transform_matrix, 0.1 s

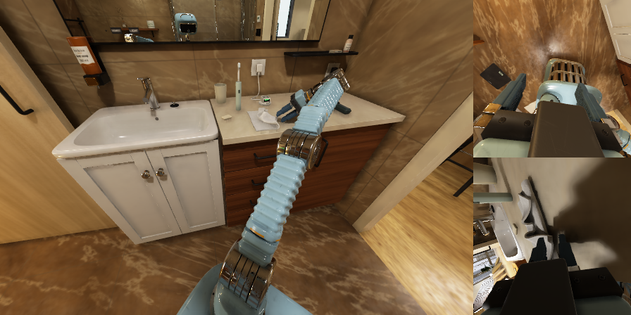R 194 -748 872, 73 9 -68, -63 -30 -71, 26. L 425 202 892, 0 0 -100, 0 -100 0, 94. Camera 16 -75 1170, 41 -66 -63, -85 -52 0
right matrix: 0.268 -0.634 0.725 0.194 -0.950 -0.301 0.088 -0.748 0.163 -0.712 -0.683 0.872; gripper: 0.026
left matrix: 1.000 0.000 -0.002 0.425 0.000 -1.000 0.001 0.202 -0.002 -0.001 -1.000 0.892; gripper: 0.094

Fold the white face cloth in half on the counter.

right matrix: 0.255 -0.613 0.747 0.196 -0.957 -0.273 0.103 -0.748 0.141 -0.741 -0.656 0.869
left matrix: 1.000 0.000 -0.001 0.425 0.000 -1.000 0.000 0.202 -0.001 0.000 -1.000 0.892
